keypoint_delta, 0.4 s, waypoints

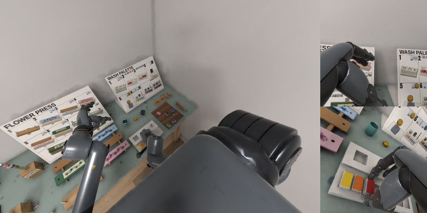R -89 702 256, -2 100 0, -48 -1 88, 16, tips 16 24 123, 25 69 125, 6 45 63, -14 43 57. L -305 462 319, 24 65 73, 79 30 -53, 96, tips 17 13 122, 29 -106 123, 6 -107 125, -18 -107 121. Base. Camera 1535, 0 79 61, 100 0 0

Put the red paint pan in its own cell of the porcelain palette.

R504478510505499494495499507t501495500i501506499m500500508r500498506 L500500500 B500500500
